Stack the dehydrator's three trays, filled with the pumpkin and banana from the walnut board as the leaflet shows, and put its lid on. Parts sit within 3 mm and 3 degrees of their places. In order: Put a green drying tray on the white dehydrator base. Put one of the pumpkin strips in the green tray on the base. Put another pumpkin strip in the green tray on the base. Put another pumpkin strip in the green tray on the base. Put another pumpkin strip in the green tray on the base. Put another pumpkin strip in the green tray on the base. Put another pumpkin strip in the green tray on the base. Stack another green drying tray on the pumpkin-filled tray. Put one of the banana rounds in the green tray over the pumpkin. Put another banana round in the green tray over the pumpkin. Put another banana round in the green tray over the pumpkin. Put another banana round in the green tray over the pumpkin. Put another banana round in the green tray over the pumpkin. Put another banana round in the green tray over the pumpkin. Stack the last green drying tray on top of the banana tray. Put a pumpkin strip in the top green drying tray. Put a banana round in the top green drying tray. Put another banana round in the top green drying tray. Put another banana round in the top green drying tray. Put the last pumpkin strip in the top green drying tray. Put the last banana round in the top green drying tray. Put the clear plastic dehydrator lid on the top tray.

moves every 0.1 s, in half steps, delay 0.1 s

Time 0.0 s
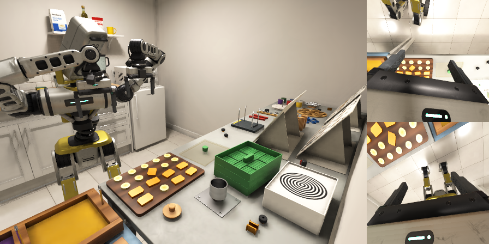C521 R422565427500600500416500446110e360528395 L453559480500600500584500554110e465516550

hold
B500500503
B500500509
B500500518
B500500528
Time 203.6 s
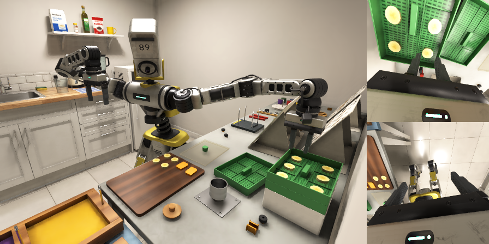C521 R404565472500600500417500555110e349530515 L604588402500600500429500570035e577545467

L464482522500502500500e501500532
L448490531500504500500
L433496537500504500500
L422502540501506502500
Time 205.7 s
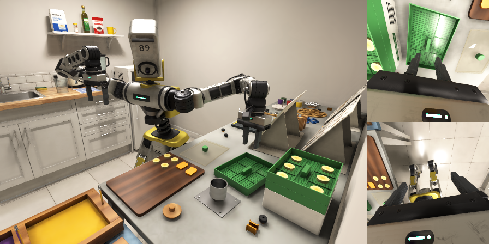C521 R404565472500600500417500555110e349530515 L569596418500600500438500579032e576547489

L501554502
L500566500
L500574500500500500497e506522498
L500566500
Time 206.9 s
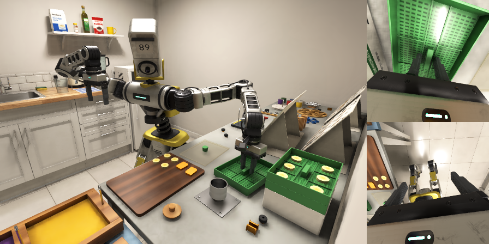C521 R404565472500600500417500555110e349530515 L569623418500600500438500579028e577553488

L500504500
L500502500
hold
L500500500500500500472
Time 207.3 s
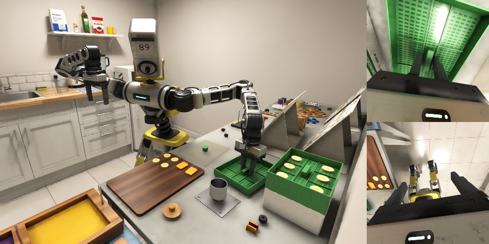C521 R404565472500600500417500555110e349530515 L569624418500600500438500579028e578553488

hold
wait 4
L500498500
L500494500
L501488502e499506506
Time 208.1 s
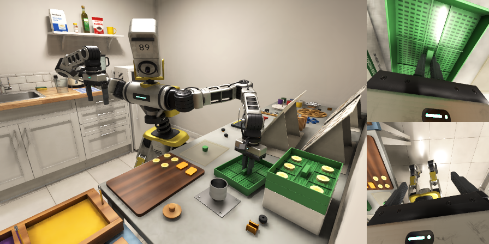C521 R404565472500600500417500555110e349530515 L569624418500600500438500579014e577553488

L501482502
L500476500
L500468500
L500458500
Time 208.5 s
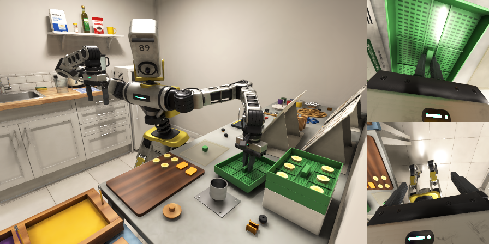C521 R404565472500600500417500555110e349530515 L569619418500600500438500579014e577552489

L500450500
L500442497
L500436497
L500436500e498492501
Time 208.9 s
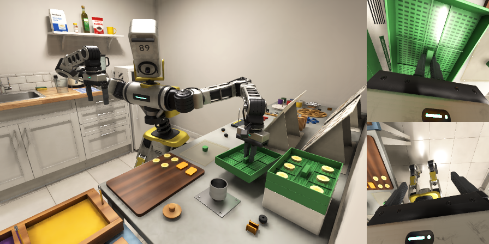C521 R404565472500600500417500555110e349530515 L569605418500600500438500579014e576549489

L500436500
L500436497
L504436495
L509440488
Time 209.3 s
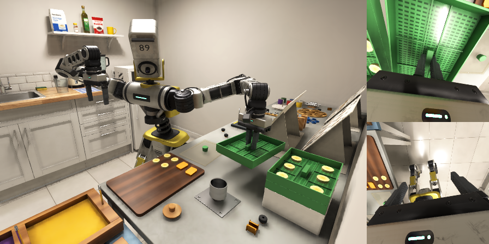C521 R404565472500600500417500555110e349530515 L570591417500600500438500579014e576546489

L517446480498498501500
L527458470498494501500
L535470460500494500500
L538484454500494500500
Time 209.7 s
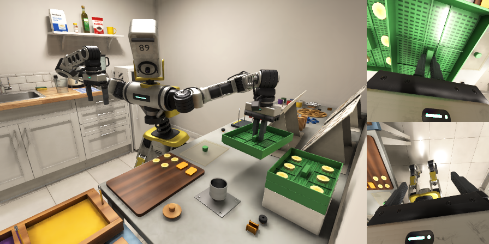C521 R404565472500600500417500555110e349530515 L575583411499600500436499577014e576543482

L540494453500494500500
L542500452499494498500e497488452
L542500452499494498500
L542498452499496498500
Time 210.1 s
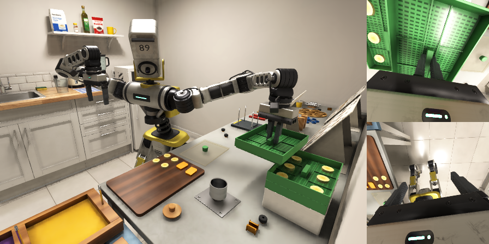C521 R404565472500600500417500555110e349530516 L584582401499600500432499574014e576541471

L543498451499496498500
L543498451499496498500
L543498451499496498500
L538500454499496498500
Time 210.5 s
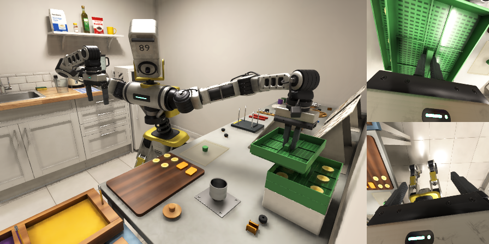C521 R404565472500600500417500555110e349530516 L593582390499600500430499572014e574543458

L535504460
L527510470500498500500
L523514478
L517514483
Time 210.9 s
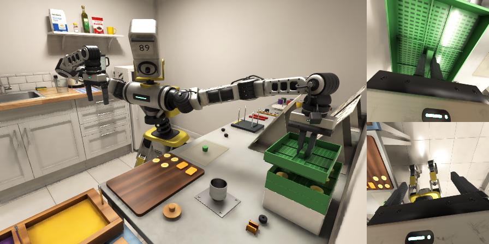C521 R404565472500600500417500555110e349530516 L600584383498600500429499570014e572545447

L511510487
L507508492
L505504496
L502502499500498497500
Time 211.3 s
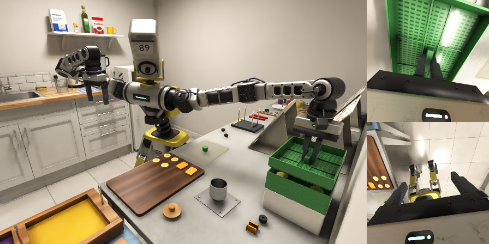C521 R404565472500600500417500555110e349530515 L601587381499600500429499570014e571547444

hold
L500498500500500500500
hold
hold
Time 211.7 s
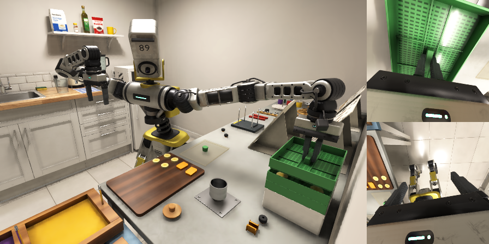C521 R404565472500600500417500555110e349530515 L601587381499600500429500570014e571547444

hold
L500502500
L500506500
L497508500
L497506500
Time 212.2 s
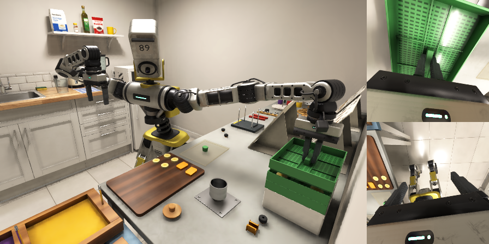C521 R404565472500600500417500555110e349530515 L601588380499600500429500570014e571547445

L500504500
hold
L500502500
hold
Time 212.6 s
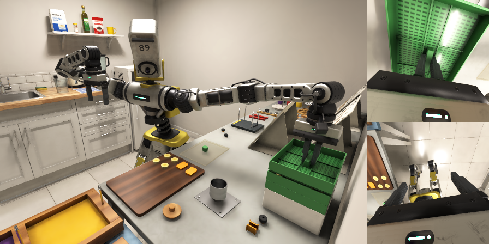C521 R404565472500600500417500555110e349530515 L601589380499600500429500570014e571547445

L500502500
hold
L498502501
L498502501
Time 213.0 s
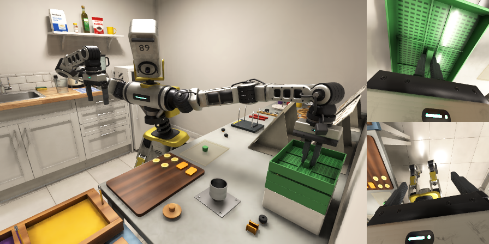C521 R404565472500600500417500555110e349530515 L601590380499600500429500570014e571547445

L500502500
hold
L500502500
hold
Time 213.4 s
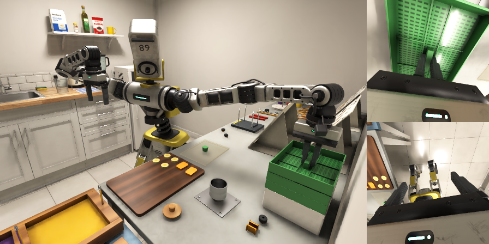C521 R404565472500600500417500555110e349530515 L601591380499600500429500570014e571548445

L500502500
hold
L498502501
L498502501
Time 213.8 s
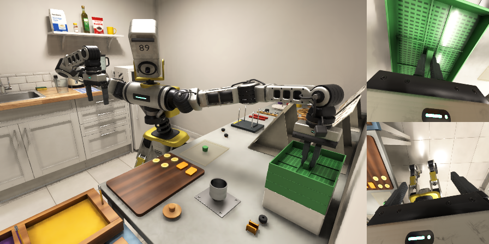C521 R404565472500600500417500555110e349530515 L601591380500600500429500570014e571548445

L500498500500500500500
hold
hold
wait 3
L500500500500500500520
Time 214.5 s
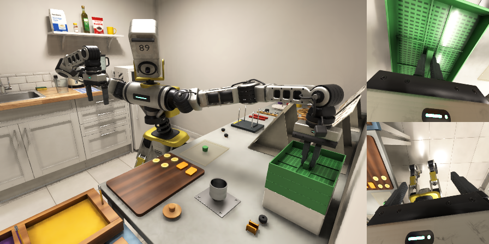C521 R404565472500600500417500555110e349530515 L601591380500600500429500570014e571548445

hold
hold
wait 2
L500496500
L500492500
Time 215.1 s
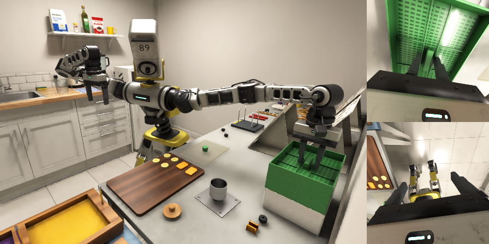C521 R404565472500600500417500555110e349530515 L601591380500600500429500570034e571548445

L498486501
L498478501
L500472500
L500470500
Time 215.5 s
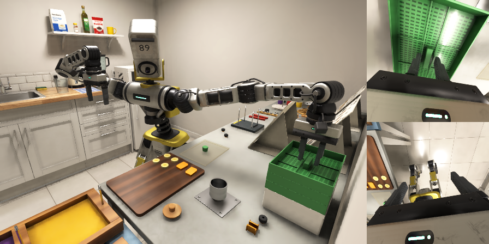C521 R404565472500600500417500555110e349530515 L601587381500600500429500570034e571546444

L499468498
L499466498500500500504
L489470506
L475478516500500500507e509478533
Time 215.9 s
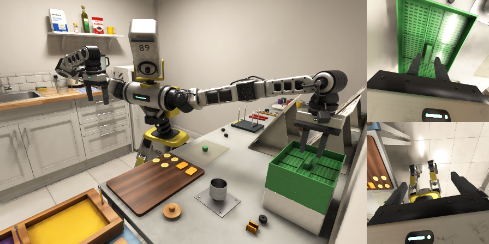C521 R404565472500600500417500555110e349530515 L601580380500600500429500570038e569544443

L457486526498498501500
L442492533e516476565
L427498536500498500500e509468566
L416502537500496500500
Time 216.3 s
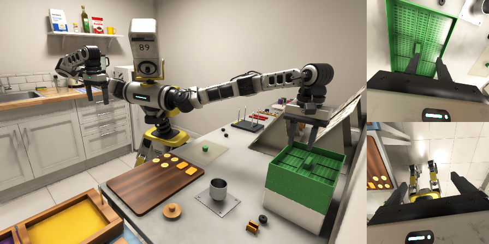C521 R404566472500600500417500555110e349530515 L590577386500600499428500569042e572538456

L409504535501496502500
L408506530501496502500
L409510528501496502500
L409514528500496503500
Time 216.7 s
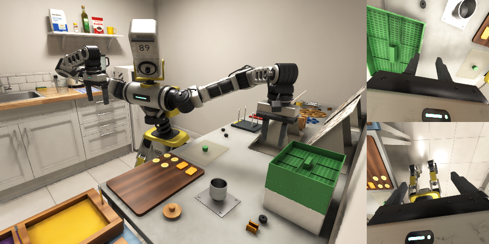C521 R404565472500600500417500555110e349530515 L571578394500600500426500567042e573535466

L412524525498496501500
L414534521500496500500
L417542519501496502500
L417546519501496502500
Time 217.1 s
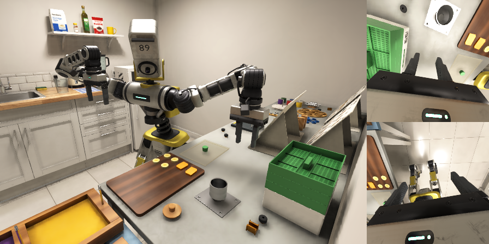C521 R404565472500600500417500555110e349530515 L552584399501600500424501565042e573534468

L421550521501496502500
L424554521498496501500
L427556526
L428556531
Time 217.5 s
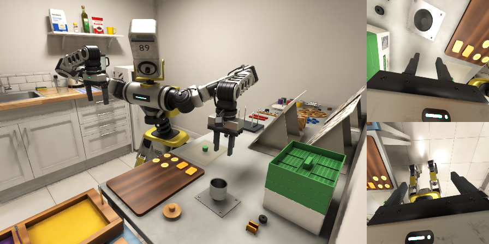C521 R404565472500600500417500555110e349530515 L535596404500600499422501563042e572534465

L430554537
L429550542501500502500
L436544545e499516468
L445540543
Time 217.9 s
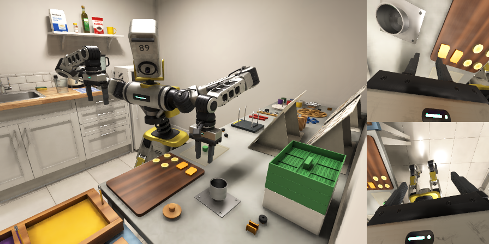C521 R404565472500600500417500555110e349530515 L519607412500600500422500562042e572536458

L459540532
L472540523
L487538512
L495536504
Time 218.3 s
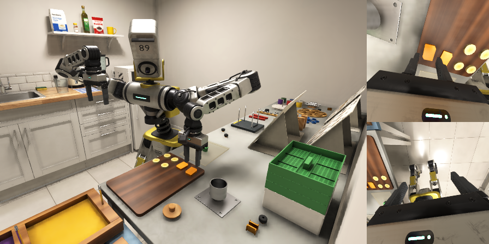C521 R404565472500600500417500555110e349530515 L512617419500600500422500562042e571539452

L500530500
L500524500
L502520499
L500514497
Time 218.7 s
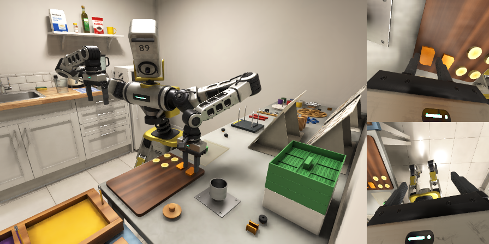C521 R404565472500600500417500555110e349530515 L511622419500600500422500563042e571540449

L500510497
L500508500
hold
hold
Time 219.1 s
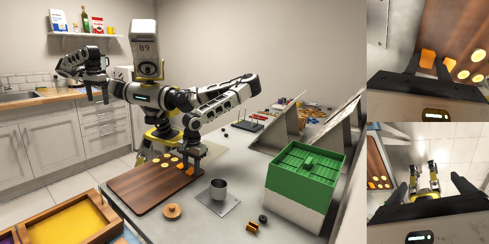C521 R404565472500600500417500555110e349530515 L511625418500600500422500562042e571541448

L500500500500500500495
hold
L500500500500500500495
hold
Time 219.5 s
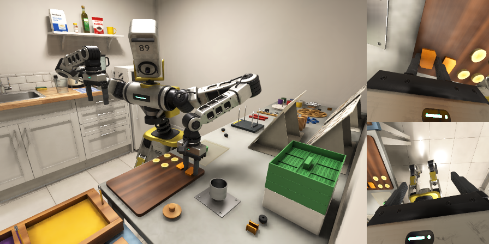C521 R404565472500600500417500555110e349530515 L511625418500600500422500562034e571541448

L500500500500500500495
hold
L500500500500500500495
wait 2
L500496500500500500504
L500492500
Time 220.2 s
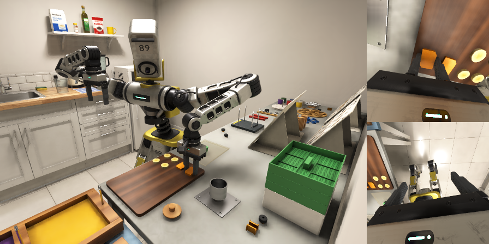C521 R404565472500600500417500555110e349530515 L511625418500600500422500562033e571541448

L500488500
L500484500
L500476500
L502466499
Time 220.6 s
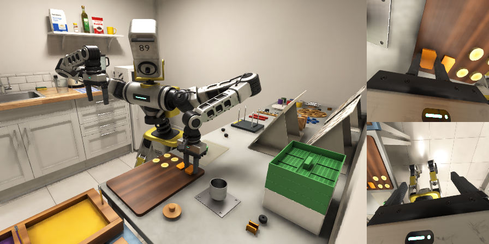C521 R404565472500600500417500555110e349530515 L511622418500600500422500562033e571540450

L510462490
L522460479499500498500
L536462471
L544462465499502498500
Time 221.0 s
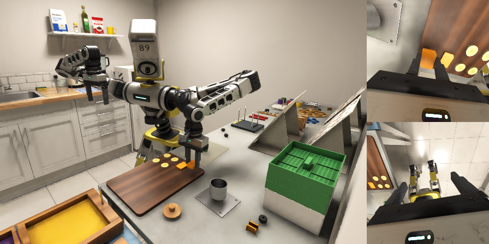C521 R404565472500600500417500555110e349530515 L515613415500600499422500563033e572537456

L555458460498502497500
L561454458498502497500
L564450463498504497500
L568448467498504497500
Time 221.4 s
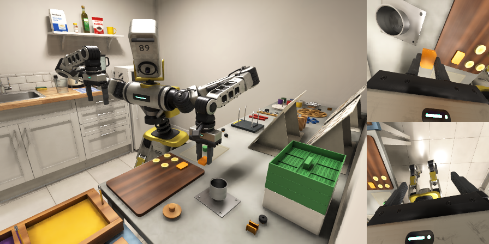C521 R404565472500600500417500555110e349530515 L527604407502600498423502564033e572534463

L569448472498502497500e503498528
L569450476498502497500
L573450478498502497500
L575452480498502497500
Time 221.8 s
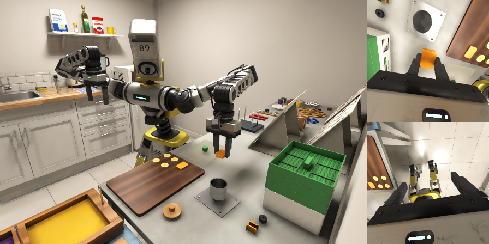C521 R404565472500600500417500555110e349530516 L542592401503600496425505566033e572533468

L576456481496504495500
L577460480
L581466478498502497500
L583474474498502497500
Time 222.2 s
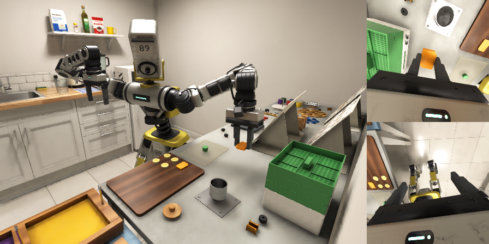C521 R404565472500600500417500555110e349530516 L559583397505600494426508567033e572533470

L584484473499502496500
L583492468498502497500
L583498464498502497500
L583502461498502497500
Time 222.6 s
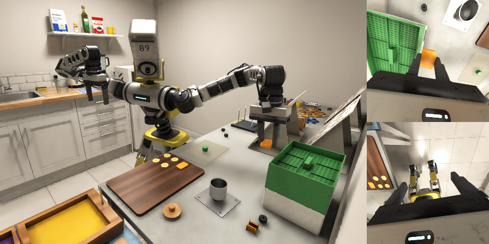C521 R404565472500600500417500555110e349530516 L577579390507600493427510568033e572534465

L582502462498502497500
L579502462498502497500
L572502459
L565502460
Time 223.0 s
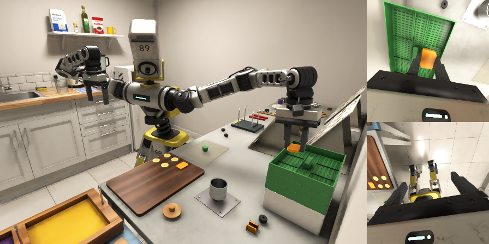C521 R404565472500600500417500555110e349530516 L595580382508599492429511569033e571538453

L554502465
L543504471
L532508476
L521512482
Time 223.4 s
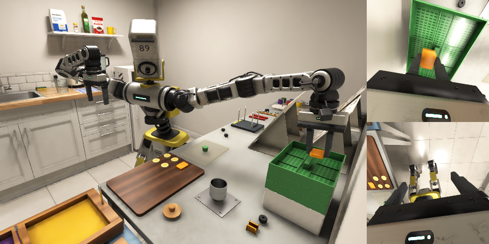C521 R404565472500600500417500555110e349530516 L606580375508599492429511569033e567542441

L516508488
L510506493
hold
L500502497
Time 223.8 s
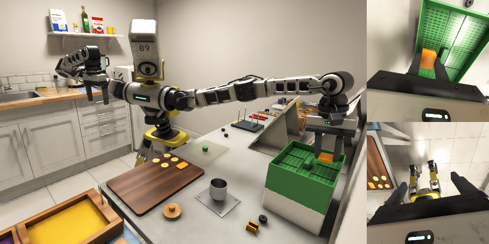C521 R404565472500600500417500555110e349530515 L609582373508599491429512569033e566543437

hold
hold
hold
L500504497499502498500
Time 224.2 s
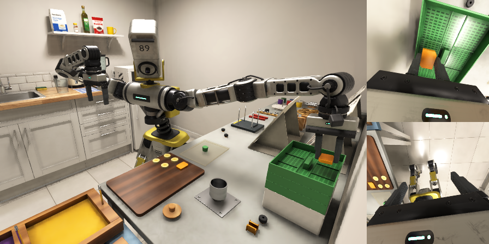C521 R404565472500600500417500555110e349530515 L609582373508599491429512569033e565543437

L500512497
L500516497
L500518497
L502520499
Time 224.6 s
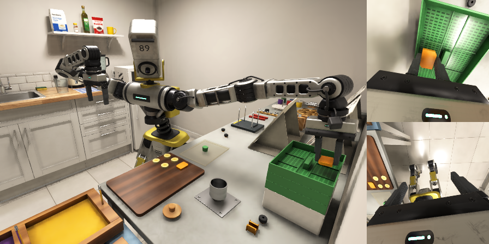C521 R404565472500600500417500555110e349530515 L609585372509599491429513570033e566544438

L502520499
L502518499
L502516499
L502512499
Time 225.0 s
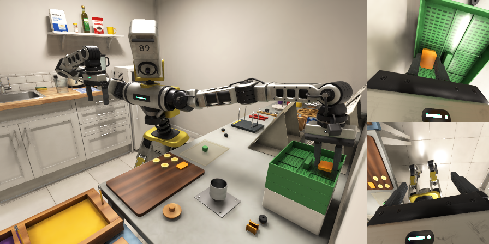C521 R404565472500600500417500555110e349530515 L609589372509599491429513570033e567546438

L502510499
L500508500
L500504500
L500502500
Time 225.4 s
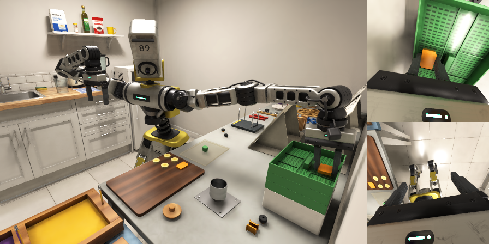C521 R404565472500600500417500555110e349530515 L610591372509599491429513570033e568547438

hold
hold
hold
L500500500500500500514
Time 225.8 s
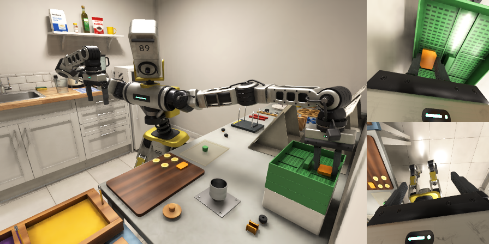C521 R404565472500600500417500555110e349530515 L610591372509599491429513570033e568547438

L500500500500500500504
L500498500
L500494500
L500488503
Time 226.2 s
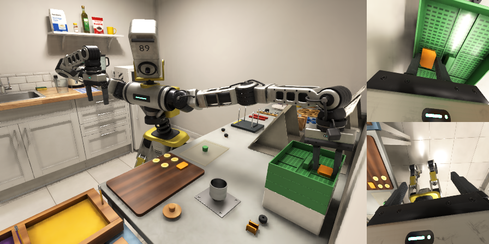C521 R404565472500600500417500555110e349530515 L609591372509599491429513570037e568547438

L497480502
L498472501
L498468501
L497468502
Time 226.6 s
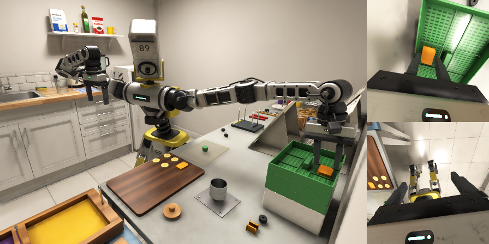C521 R404565472500600500417500555110e349530515 L609585372509599491429513570037e566544437

L497466502
L489468506502500499505
L475478513
L458486524503500500500
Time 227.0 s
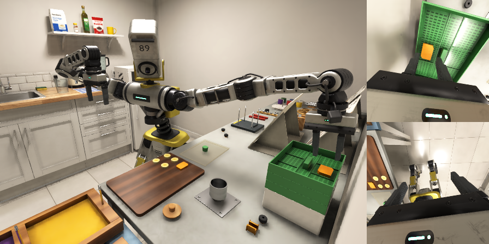C521 R404565472500600500417500555110e349530515 L606579374510599491430513570042e567541440

L441494531
L426498535506500501500
L417500539507498500500
L411502538507498500503
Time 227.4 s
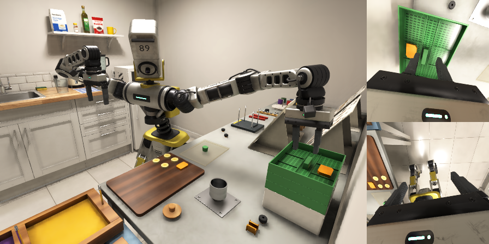C521 R404565472500600500417500555110e349530515 L591578381510599495429511570042e571537453

L408504538507500500500
L406504537507500500496
L406504537506500501500
L407506536506500501500
